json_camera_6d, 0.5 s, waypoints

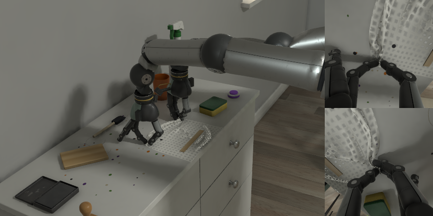R 65 26 1613, 4 89 45, -55 -36 76, 0, tips 0 -7 145, 23 -5 144, 0 10 148, -23 86 142. L -50 107 1479, 5 89 46, 91 15 -39, 3, tips 0 13 141, 23 -90 139, 0 -8 142, -23 -90 139. Camera 776, -5 -89 -45
{"right": {"position": [0.065, 0.026, 1.613], "rotation": [-0.834, 0.278, -0.476, -0.550, -0.356, 0.755], "gripper": 0.000, "thumb": [0.000, -0.007, 0.145], "index": [0.023, -0.005, 0.144], "middle": [0.000, 0.010, 0.148], "ring": [-0.023, 0.086, 0.142]}, "left": {"position": [-0.050, 0.107, 1.479], "rotation": [0.417, -0.433, 0.799, 0.907, 0.151, -0.392], "gripper": 0.003, "thumb": [0.000, 0.013, 0.141], "index": [0.023, -0.090, 0.139], "middle": [0.000, -0.008, 0.142], "ring": [-0.023, -0.090, 0.139]}}

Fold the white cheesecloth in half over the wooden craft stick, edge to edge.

{"right": {"position": [0.065, 0.027, 1.613], "rotation": [-0.834, 0.278, -0.476, -0.550, -0.355, 0.756], "gripper": 0.000, "thumb": [0.000, 0.001, 0.142], "index": [0.023, -0.005, 0.144], "middle": [0.000, -0.001, 0.144], "ring": [-0.023, 0.088, 0.140]}, "left": {"position": [-0.047, 0.108, 1.478], "rotation": [0.417, -0.433, 0.799, 0.908, 0.151, -0.392], "gripper": 0.000, "thumb": [0.000, 0.010, 0.142], "index": [0.023, -0.090, 0.139], "middle": [0.000, -0.005, 0.142], "ring": [-0.023, -0.085, 0.142]}}
